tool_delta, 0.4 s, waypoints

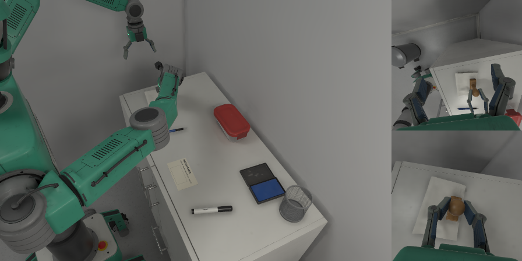R -135 829 1015, -22 79 58, 94 0 35, 27. L -246 731 1141, 0 100 0, 90 0 43, 116. Base. Camera 1709, 0 73 68, 100 -1 0

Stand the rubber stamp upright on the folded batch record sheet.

R500500500500500500515 L500500500 B500500500
